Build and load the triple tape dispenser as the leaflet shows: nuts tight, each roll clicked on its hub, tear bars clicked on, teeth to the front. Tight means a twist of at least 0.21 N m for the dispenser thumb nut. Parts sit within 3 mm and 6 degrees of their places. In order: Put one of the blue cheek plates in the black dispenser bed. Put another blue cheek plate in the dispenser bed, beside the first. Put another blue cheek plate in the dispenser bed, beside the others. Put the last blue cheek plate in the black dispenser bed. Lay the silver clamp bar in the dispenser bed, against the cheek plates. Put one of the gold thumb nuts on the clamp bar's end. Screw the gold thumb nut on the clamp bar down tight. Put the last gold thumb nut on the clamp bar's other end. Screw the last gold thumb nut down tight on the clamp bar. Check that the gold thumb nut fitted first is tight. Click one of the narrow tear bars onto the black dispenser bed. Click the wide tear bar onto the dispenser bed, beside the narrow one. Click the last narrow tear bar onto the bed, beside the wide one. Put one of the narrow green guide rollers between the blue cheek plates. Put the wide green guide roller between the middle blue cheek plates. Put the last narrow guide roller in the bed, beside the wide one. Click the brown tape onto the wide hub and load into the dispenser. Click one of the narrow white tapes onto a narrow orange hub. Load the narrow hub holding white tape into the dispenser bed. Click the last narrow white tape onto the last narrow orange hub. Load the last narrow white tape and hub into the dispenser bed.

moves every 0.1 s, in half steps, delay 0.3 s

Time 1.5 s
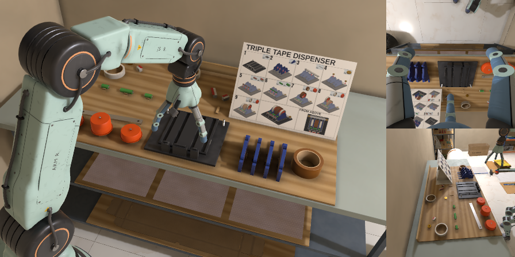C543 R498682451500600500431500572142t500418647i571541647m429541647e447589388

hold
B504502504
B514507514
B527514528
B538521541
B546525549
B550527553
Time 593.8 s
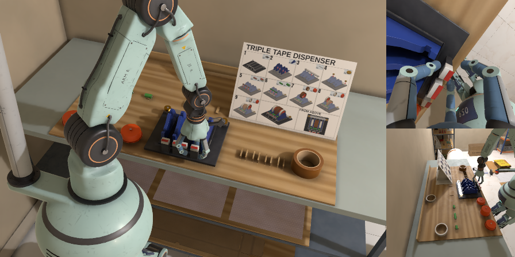C543 R509740477500600500471500404046t500469647i527516647m474515646e478597463

R495478502
R488484504
R479492505
R473496505
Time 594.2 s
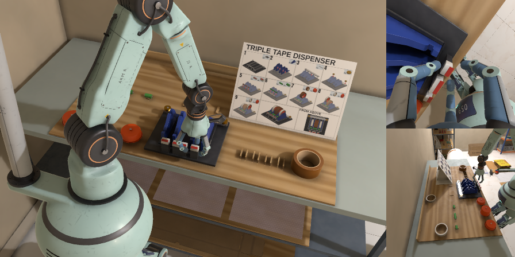C543 R509735477500600500472500404046t500469647i527516647m474515646e474594461

R472498507
R474500508
R472500507
R472500507
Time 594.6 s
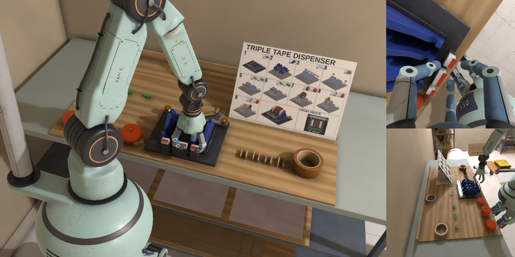C543 R505733478500600500472500404046t500469647i527516647m474515646e471592459

R477504507
R482510504
R490518503
R497524501
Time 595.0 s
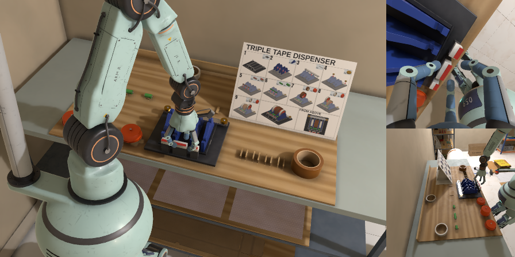C543 R499733480500600500472500404046t500469647i527516647m474515646e467591460

R499522502
R500514500
R500506500
hold
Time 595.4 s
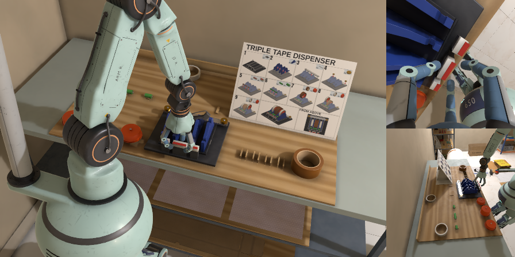C543 R496737481500600500472500404046t500469647i527516647m474515646e469593463

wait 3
R500502500
R498504499
R497504501
hold
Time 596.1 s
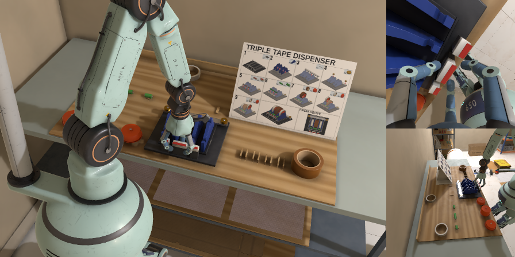C543 R496738481500600500472500404046t500469647i527516647m474515646e471594464

R499502502
hold
R500500500
hold
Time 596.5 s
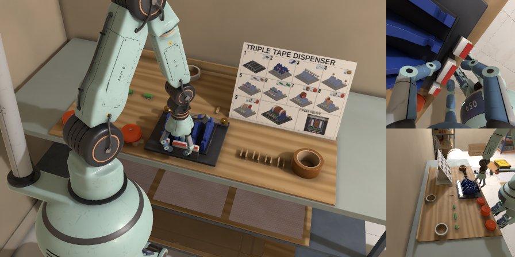C543 R496739481500600500472500404046t500469647i527516647m474515646e471595465

hold
Rt500505500i496497500m504498500
hold
Rt500505500m504498500
Rt500505500i496498500m504498500
Rt500505500i496498500m504498500
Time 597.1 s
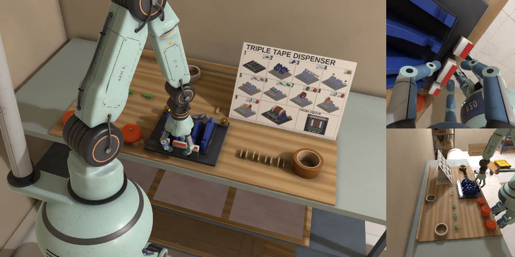C543 R496739481500600500472500404045t500470647i527516647m474515646e471595465

Rt500499500i496498500m504497500
Ri496498500m504497500
Rt500499499i496498500m504497500
Ri496498500m504498500
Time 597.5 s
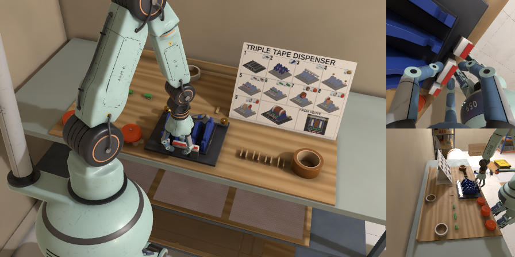C543 R496739481500600500472500404034t500475647i522512647m479513646e471595465

Ri496497500m504498500
Ri496497500m504498500
Ri496497500m504498500
Ri495498500m504497500
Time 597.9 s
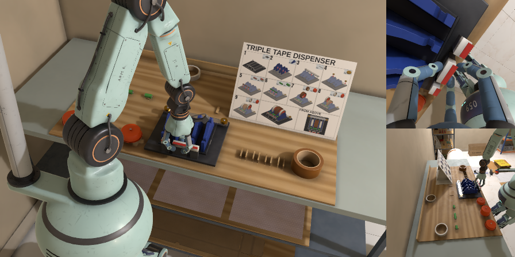C543 R496739481500600500472500404028t500474647i517510647m483509647e471595465

Ri495498500m504497500
Ri495498500m504497500
Ri495497500m505498500
Ri495497500m505498500
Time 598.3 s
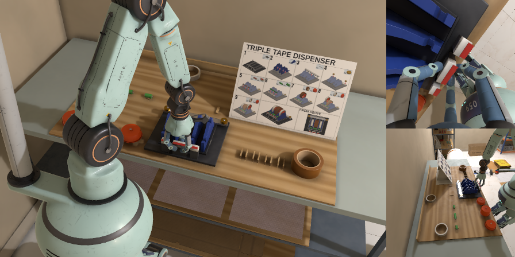C543 R496739481500600500472500404021t500474646i513507647m488507647e471595465

Ri495497500m505497500
Rt500502500i497498498m503498498
Rt500506498i493495494m507495494
Rt500510496i488493491m512493491
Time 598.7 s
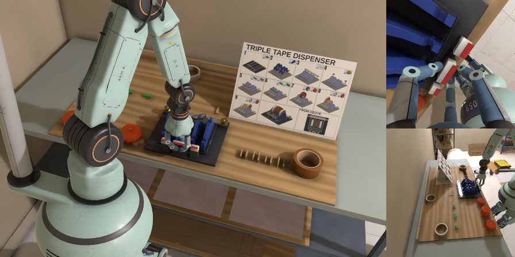C543 R496739481500600500472500404014t500474646i508505647m492505647e471595465

Rt500511496i487492491m513493491
Rm513493492
Ri487493492
hold
hold
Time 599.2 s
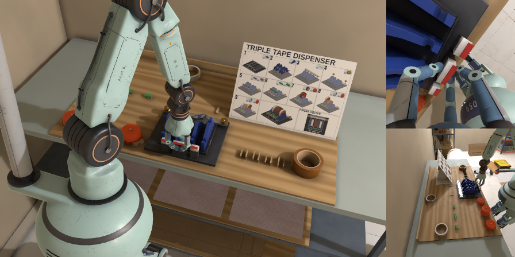C543 R496739481500600500472500404009t500476646i505503646m494503646e471595465

hold
hold
R500498500
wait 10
R500496500
hold
hold
hold
R499496502
hold
Rt500510496
Ri487492491
hold
hold
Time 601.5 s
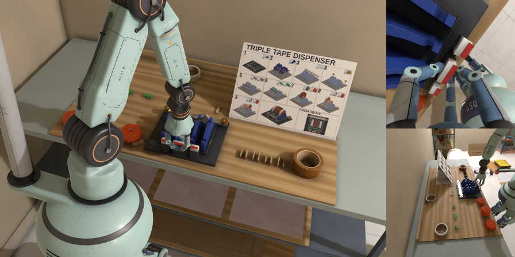C543 R496739481500600500472500404011t500476646i506504647m494504647e471595465

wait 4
Rt500505498i493496496m507496496
Rt500499500i499500500m501500500
R498498499t500498500i502501500m498501500
Rt500496500i504502500m496502500
Rt500490500i514507499m486507499
R500500500t500486500i520511500m481510500
Rt500492500i517509500
Rt500500501
Rt500507500
Rt500506500
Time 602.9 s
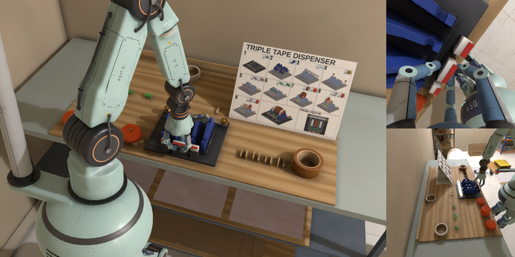C543 R495739481500600500472500404032t500466646i516510646m483510646e471594465

hold
hold
hold
hold
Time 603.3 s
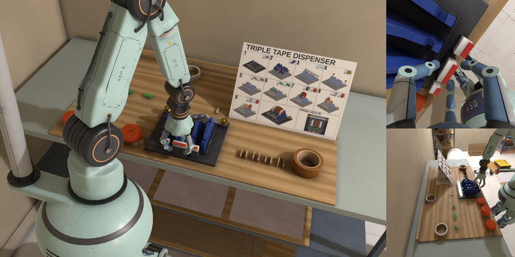C543 R496739481500600500472500404046t500468647i527515646m474515647e471595465

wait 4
R500494500
R500486500
R500478500500498500500
R500476500
R493480502
R486486504
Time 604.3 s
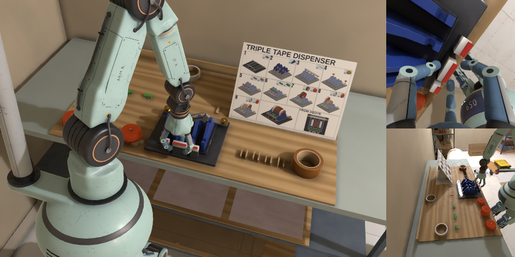C543 R496738481500600500472500404046t500469647i527515646m473515647e470594464

R479494505
R475498506
R472500507
R471500509
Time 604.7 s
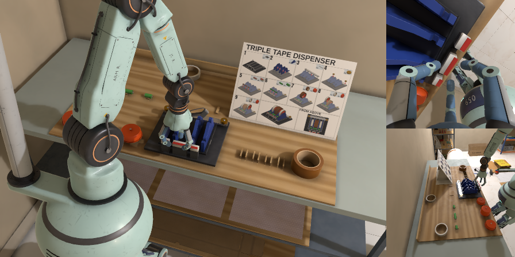C543 R494733482500600500472500404046t500469646i527515646m473515647e465591460

R472500507
R473502505
R477506507
R481510506
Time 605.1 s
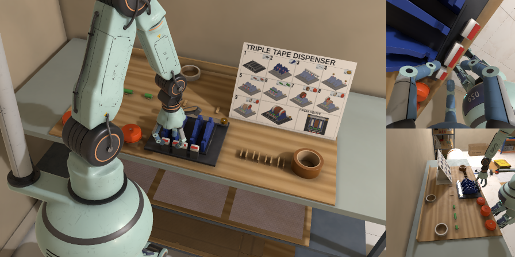C543 R488733483500600500472500404046t500469646i527515646m473515647e463590461

R490518503
R497524503
R499520502
R500514500
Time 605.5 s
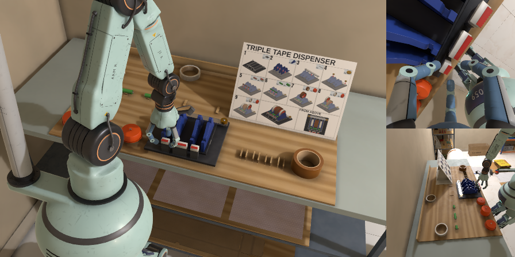C543 R483734485500600500472500404046t500469646i527515646m473515647e461590462

R498506499
hold
hold
hold
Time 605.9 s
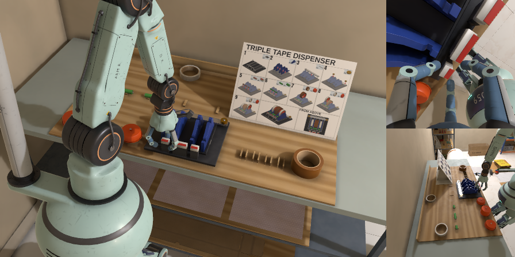C543 R483738485500600500472500404046t500469646i527515646m473515647e464593466

hold
R502502501
R503502499
R503504499
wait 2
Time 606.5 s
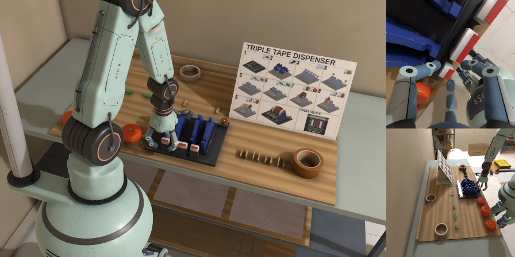C543 R483739485500600500472500404046t500469646i527515646m473515647e464593466

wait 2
Rt500505500i496498500m504498500
hold
Rt500505500i496498500m504498500
Rt500505500i496498500m504497500
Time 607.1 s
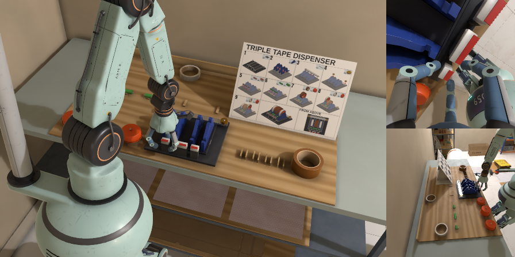C543 R483739485500600500472500404046t500469646i527515646m473515647e465593467

Rt500501500i496498500m504497500
Rt500499500i496498500m504497500
Ri496498500m504498500
Ri496498500m504498500
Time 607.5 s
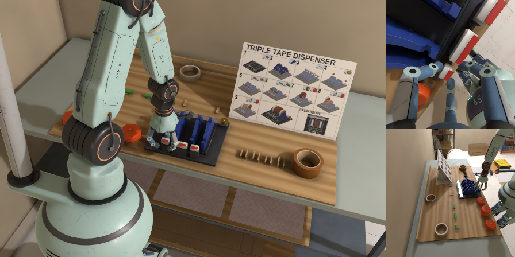C543 R483739485500600500472500404035t500475647i522513646m478513647e465593467

Ri496498500m504498500
Ri496497500m504498500
Ri496497500m505498500
Ri496497500m505498500
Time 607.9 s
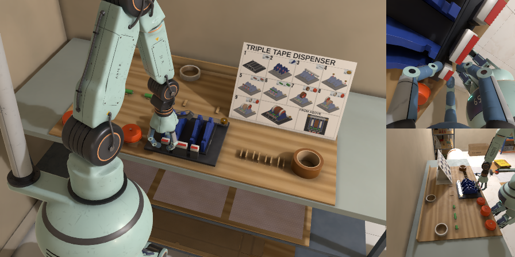C543 R483739485500600500472500404029t500473647i518511647m483510647e465593467

Ri496498500m505497500
Ri496498500m505497500
Ri496498500m505497500
Ri495497500m505497500
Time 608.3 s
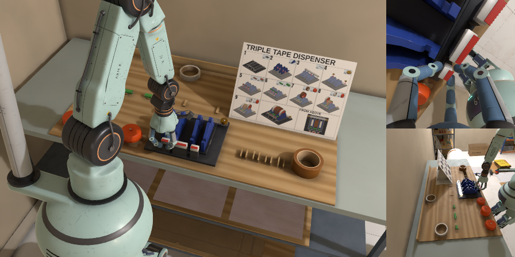C543 R483739485500600500472500404022t500473647i513507647m488508647e465593467

Ri495497500m505497500
Ri495497500m504497500
Rt500501500i498499499m502499499
Rt500506498i494497496m507496495
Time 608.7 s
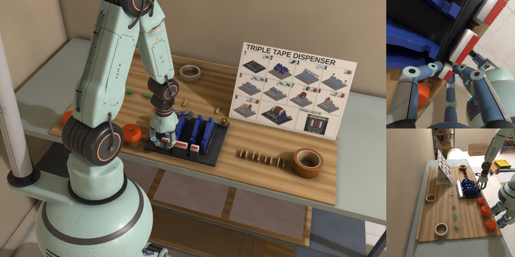C543 R483739485500600500472500404015t500473647i509505647m493504647e465593467

Rt500510496i489494492m512493491
Rt500512496i486492491m515492490
Rm514492491
hold
Rt500510496
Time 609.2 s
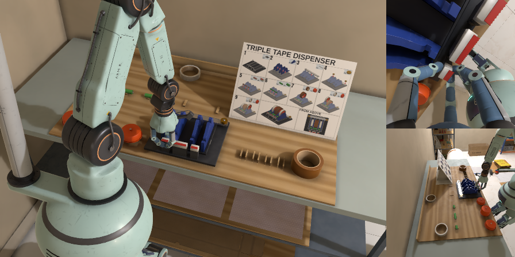C543 R483739485500600500472500404010t500475646i507503646m495503646e465593467

hold
hold
hold
hold
hold
hold
hold
hold
R500498500
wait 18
R500498500
hold
hold
hold
hold
hold
hold
hold
hold
hold
hold
hold
R500496500
hold
hold
hold
hold
hold
hold
hold
hold
hold
R500498500t500505498i493496496m507496496
Rt500499500i499500500m501500500
Rt500498500i502501500m498501500
Rt500496500i504502500m496502500
Rt500490500i514508499m487507499
Rt500486500i519511500m478512499
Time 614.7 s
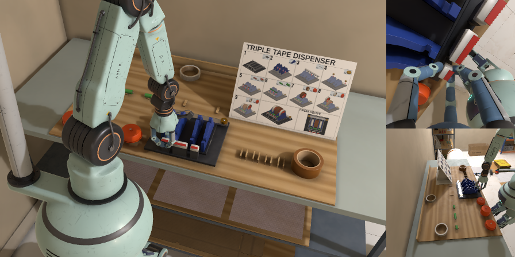C543 R483739485500600500472500404011t500474646i507504647m494504647e465593467

Rt500492500m481511500
Rt500501500m489507500
Rt500507500
Ri501501500
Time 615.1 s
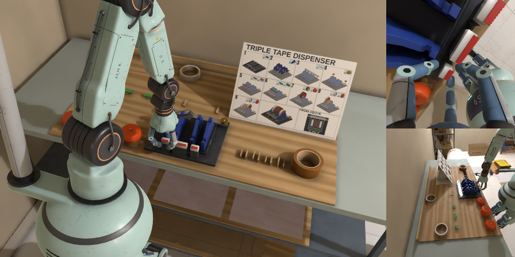C543 R483739485500600500472500404040t500463647i520511646m480511646e464593466

hold
hold
R500502500t500501500
hold
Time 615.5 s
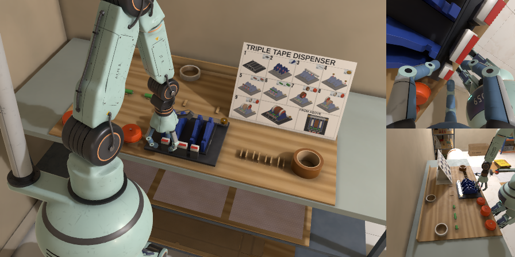C543 R483739485500600500472500404047t500468647i527515647m473516646e464593466

hold
hold
R500484500
R498468499
R498460499
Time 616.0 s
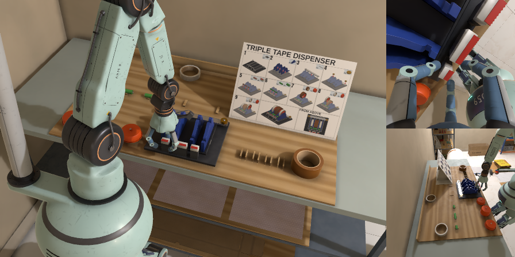C543 R483739485500600500472500404046t500469647i527515647m473516646e465593467

R499458504500498500500
R495464515500484500500
R490472524499470502500
R488480530499464502500
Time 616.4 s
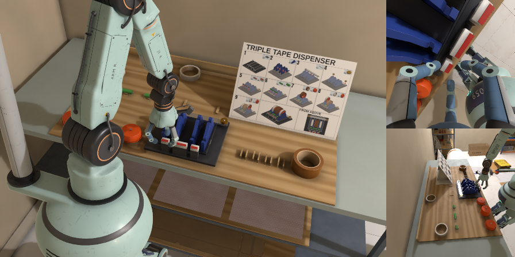C543 R483732485500600501473501404046t500469647i527515647m473516646e460590461

R487484531500464500500
R486488533500464500500
R487490531500464500500
R487492531500462500500
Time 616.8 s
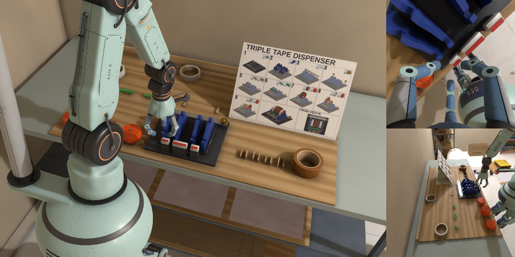C543 R480727490499600500494500400046t500469647i527515647m473516646e456588457

R487492531500462500500
R487492531500464500500
R485492531501464503500
R486492529501464503500
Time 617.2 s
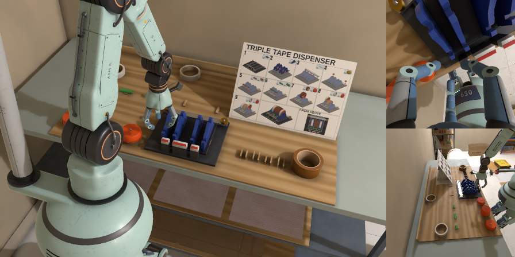C543 R478724497500600500522500402046t500469647i527515647m473516646e454588458

R486492529500464500500
R487490531500464500500
R488490534500464500500
R488492534502464501500
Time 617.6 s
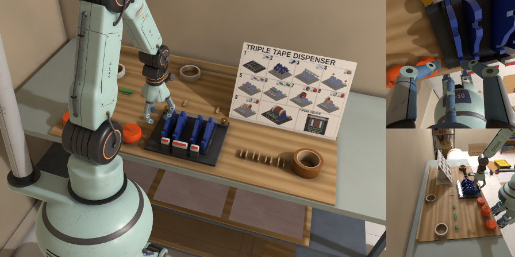C543 R475723504499600500548500412046t500469647i527515647m473516646e453588460

R488496534502464501500
R491498533500464500500
R491498533500464500500
R490502535500464500500
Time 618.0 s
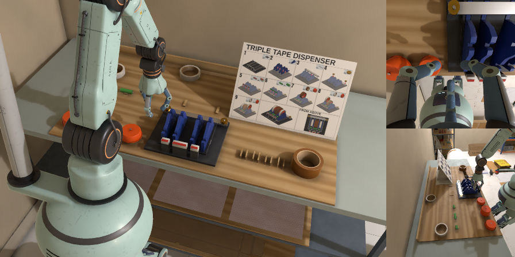C543 R472721512500600500570500429046t500469647i527515647m473516646e453589462

R491504537500464500500
R493506538499464502500
R493508540501464503500
R491508539502464501500
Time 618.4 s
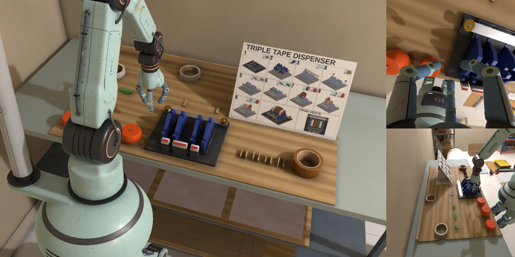C543 R470721519500600499587500451046t500469647i527515647m473516646e453590466

R491504537502464501500
R492504535500464500500
R492506535500464500500
R493508538500464500500
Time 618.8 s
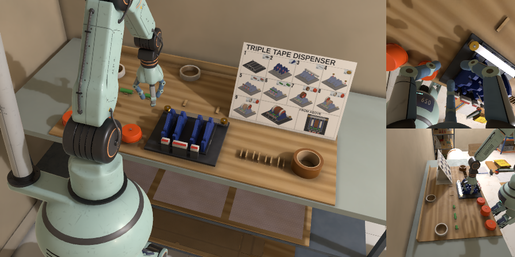C543 R468722528499600499597500477046t500469647i527515647m473516646e453594472

R493506538502464501500
R491506537502464501500
R492506535500464500500
R491506537500464500500
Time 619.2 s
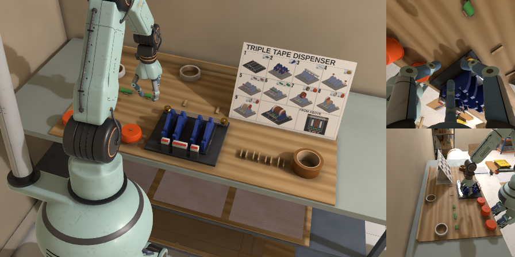C543 R466724537500600499600500505046t500469647i527515647m473516646e453597478

R491506537502464501500
R491508537502462501500
R494510536500462500500
R494514536500464500500
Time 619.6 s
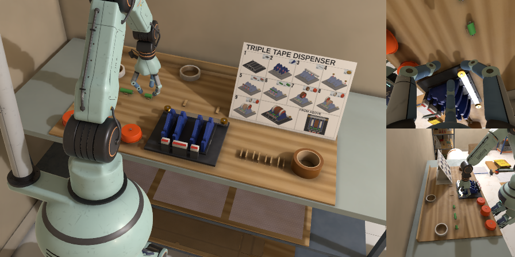C543 R464725545500600499595501532046t500469647i527515647m473516646e453600483

R494518536502466501500
R495520534502464501500
R497520533500464500500
R498522531500464500500
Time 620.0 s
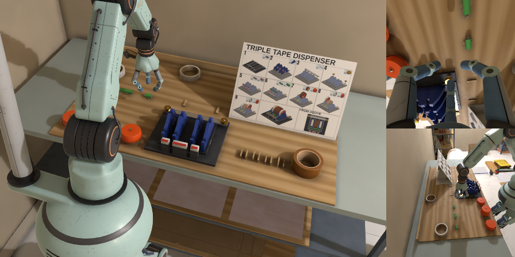C543 R463727553500600499582501558046t500469647i527515647m473516646e453605489

R498524531502464501500
R498524531502464501500
R500524532500464500500
R498524531500464500500
